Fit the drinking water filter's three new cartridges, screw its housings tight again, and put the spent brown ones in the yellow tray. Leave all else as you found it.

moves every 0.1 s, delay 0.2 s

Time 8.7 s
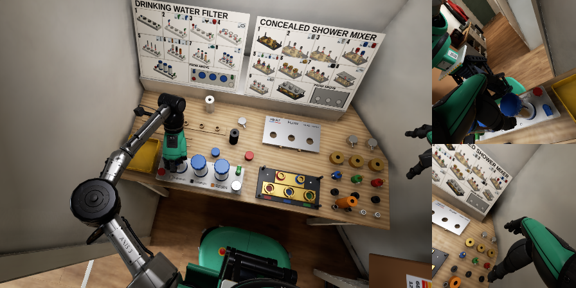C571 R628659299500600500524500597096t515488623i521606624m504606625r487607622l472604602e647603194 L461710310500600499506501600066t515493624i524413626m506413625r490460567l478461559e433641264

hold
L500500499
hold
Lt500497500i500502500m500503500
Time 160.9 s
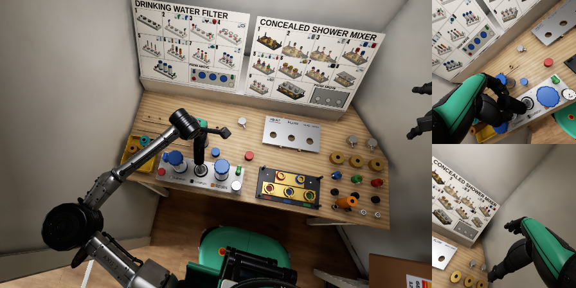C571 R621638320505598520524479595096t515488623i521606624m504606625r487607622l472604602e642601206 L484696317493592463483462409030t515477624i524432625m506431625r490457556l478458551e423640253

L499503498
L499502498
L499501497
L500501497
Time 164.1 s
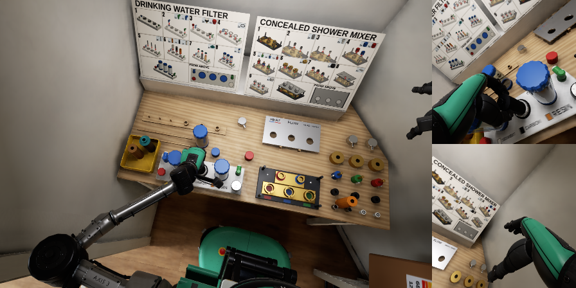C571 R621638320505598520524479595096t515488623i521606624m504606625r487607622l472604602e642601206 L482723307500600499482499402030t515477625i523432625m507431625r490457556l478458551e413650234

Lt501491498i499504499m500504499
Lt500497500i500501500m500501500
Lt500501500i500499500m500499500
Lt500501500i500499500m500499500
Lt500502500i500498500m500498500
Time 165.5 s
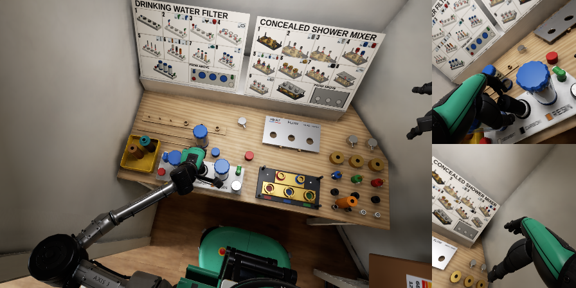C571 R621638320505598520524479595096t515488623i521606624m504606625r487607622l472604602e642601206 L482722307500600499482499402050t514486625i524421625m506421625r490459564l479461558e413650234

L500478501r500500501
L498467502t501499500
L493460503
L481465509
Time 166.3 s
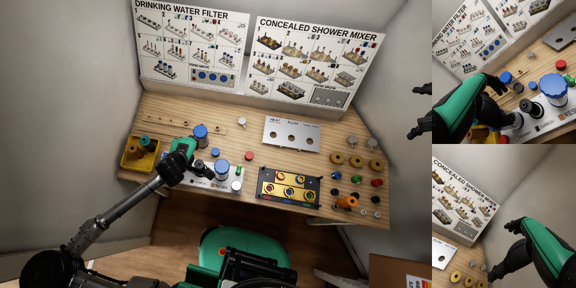C571 R621638320505598520524479595096t515488623i521606624m504606625r487607622l472604602e642601206 L472703312500600499482499402050t515486625i524421625m506421625r490460566l478461560e410650224

L451508522501500500500e499504494
L452510522e500502498
L452513521e501501503
L454516521
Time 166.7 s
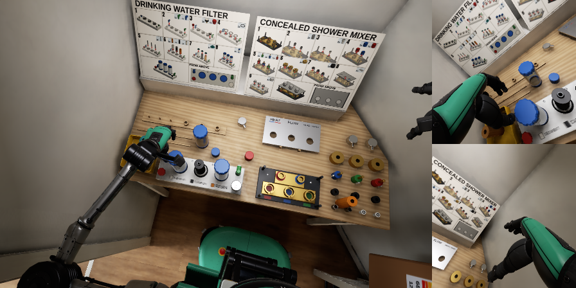C571 R621639320505598520524479595096t515488623i521606624m504606625r487607622l472604602e642602206 L451706321500600500482500402050t515486625i523421625m506421625r490460566l478461560e410651222

L457520519
L465521515
L476520511
L487518505
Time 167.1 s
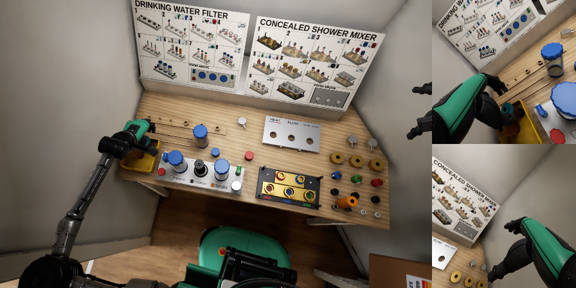C571 R621638320505598520524479595096t515488623i521606624m504606625r487607622l472604602e642601206 L430714331500600500482500402050t515486625i523421625m506421625r490460566l478461560e410650226

L495514501
L499507500
hold
hold
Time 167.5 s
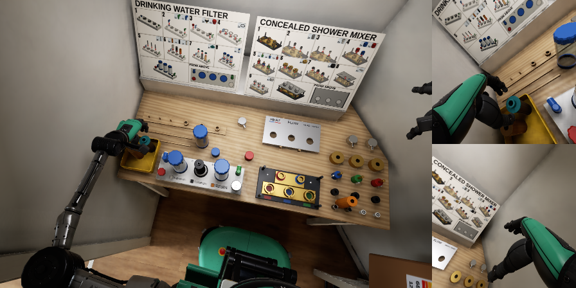C571 R621638320505598520524479595096t515488623i521606624m504606625r487607622l472604602e642601206 L426720332500600500482500402050t515486625i523421625m506421625r490460566l478461560e411650228

hold
L502506500t500495500i500505500m500505500
L503510499
L502509499t500495500i500505500m500505500
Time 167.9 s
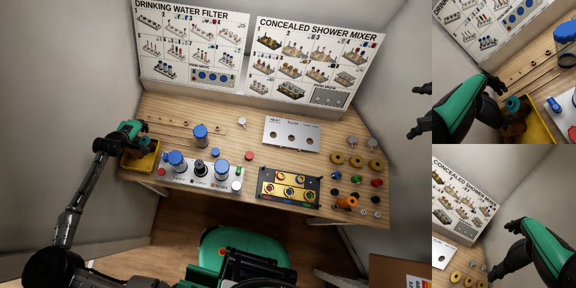C571 R621638320505598520524479595096t515488623i521606624m504606625r487607622l472604602e642601206 L427721332500600500482500402048t515485625i523422625m506422625r490460566l478461560e411650228

L501504500t500495500i500505500m500505500
Lt500497500i500502500m500501500
Lt500492498i500504499m500504499r500500499l501500499
L499500500t500498500i500501500m500501500r501500500l501500500
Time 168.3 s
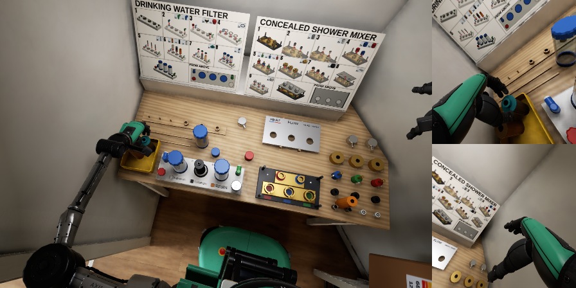C571 R621638320505598520524479595096t515488623i521606624m504606625r487607622l472604602e642601206 L427724332500600500482500402035t515478625i523428626m506428625r490460566l478461560e411650229

Lt500494498i500503499m500504499r500500499l501500499
L500500500t500500501i500501500m500502500r500500501l500500501
Lt500497500i500507500m500507500
Li500509501
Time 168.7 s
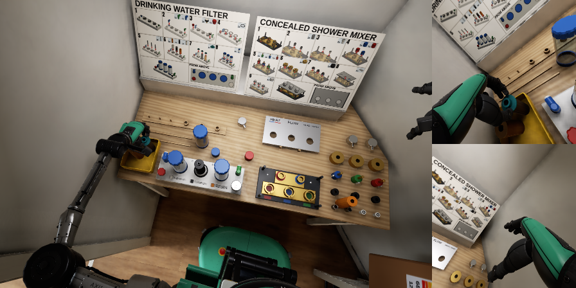C571 R621638320505598520524479595096t515488623i521606624m504606625r487607622l472604602e642601206 L427724332500600500482500402027t515473624i523431625m506431625r490460565l479461559e411650229

Lt500496500i500504500
Li500504500m500504500
Lt499496500
L500498500t499500500i500501500m501500500
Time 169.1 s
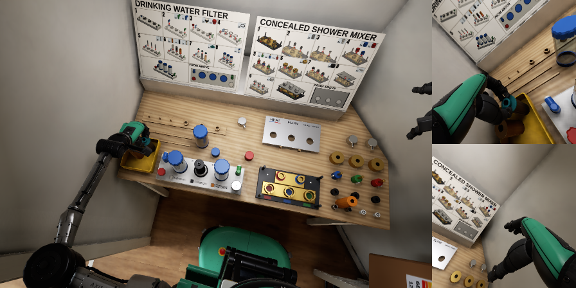C571 R621638320505598520524479595096t515488623i521606624m504606625r487607622l472604602e642601206 L427724332500600500482500402018t515471624i524437625m506437625r490460566l479461560e411650229

L500490500t500496499i500501499m500501499r500500499l500500499
L501479500t501492498i499503499m500503499r500500497l501500497
L510468497499500500500
L521462492497500500500t501492498i499504499m500504499r500500497l501499497
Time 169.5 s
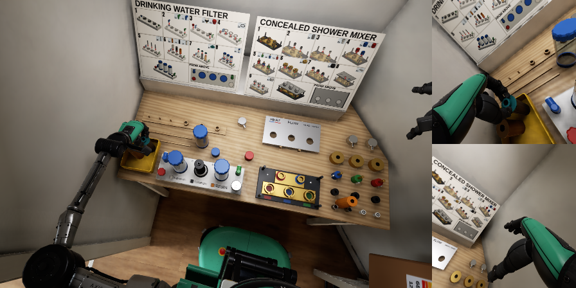C571 R621638320505598520524479595096t515488623i521606624m504606625r487607622l472604602e642601206 L428718332500600500482500402016t515469624i523439625m506438625r490460564l479461558e411650228

L531465488494500501500i500505499m500505498r500500497l501500497
L539472485492500502500r500500497l501500497
L545478483491500502500r500500497l500500498
L548483483491500501500r500500497l500500498
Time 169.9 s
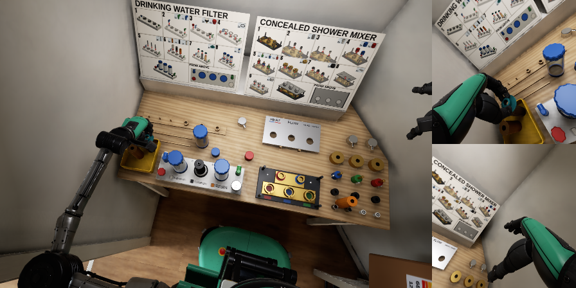C571 R621638320505598520524479595096t515488623i521606624m504606625r487607622l472604602e642601206 L439706327499600493482493402015t515469624i524439625m507438625r490460561l480461555e410649226

L548488483491500501500
L548491483491501501500r500499498l500499498
L549495483491501502500
L550500483491500502500
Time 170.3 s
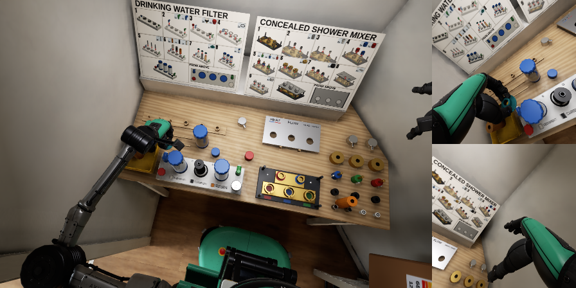C571 R621638320505598520524479595096t515488623i521606624m504606625r487607622l472604602e642601206 L459700319497598481482481404015t515469624i524440625m507438625r490460558l479461553e412647233

L545508485491500501500t502492498r499499499l500499499e512493528
L538517487493500501500e512494525
L525522491496500501500e508498517
L513525494497500500500r500499499l500499499e505502510
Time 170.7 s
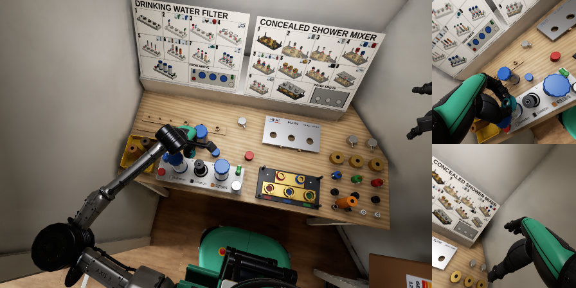C571 R621638320505598520524479595096t515488623i521606624m504606625r487607622l472604602e642601206 L479703313494595469483469407015t516469624i524440625m507439625r490459557l478459551e417645244

L505519498
L501512500
hold
hold
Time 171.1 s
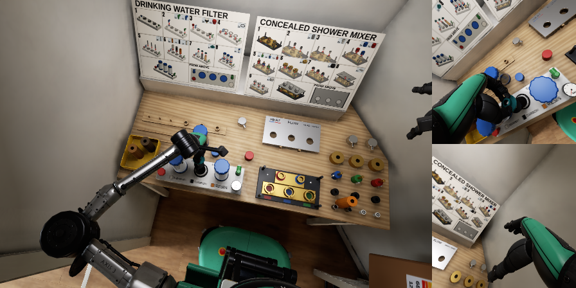C571 R621638320505598520524479595096t515488623i521606624m504606625r487607622l472604602e642601206 L482712311494594467483466407015t516469624i524439625m507439625r490458556l478458550e419646247

L500500499
hold
hold
L500502499500499499500
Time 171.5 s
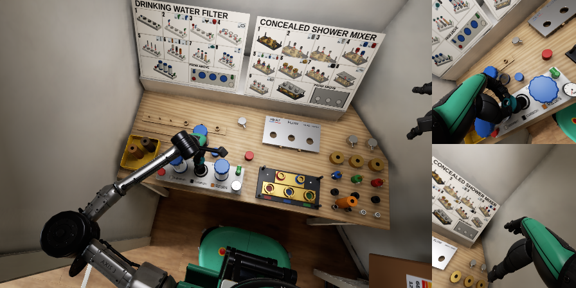C571 R621638320505598520524479595096t515488623i521606624m504606625r487607622l472604602e642601206 L482712311494594467483466407015t516469624i524439625m507439625r490458556l478458550e419646247

L500504498499499498500
L500504497
L499503497
L499502497
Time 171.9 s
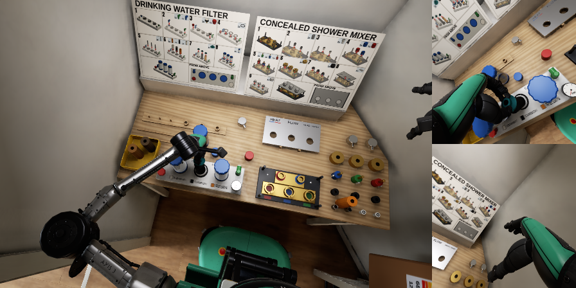C571 R621638320505598520524479595096t515488623i521606624m504606625r487607622l472604602e642601206 L482713310496594466483466408015t516469624i524439625m507439625r490458556l478458550e418646247

L500502498
L500501498
L500501497
L499501497501500500500
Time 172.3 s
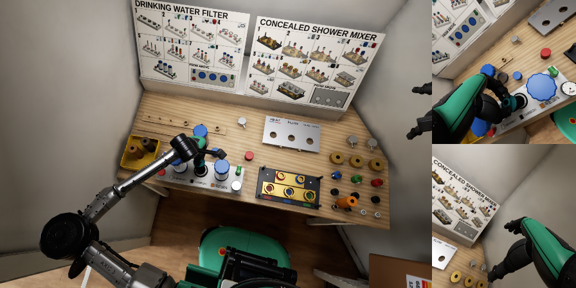C571 R621638320505598520524479595096t515488623i521606624m504606625r487607622l472604602e642601206 L482714309496594466483466408015t516469624i524439625m507439625r490458556l478458550e418646246

L499501498503500499500
L499501497507500498500
L499501496512500498500
L499502495514500498500
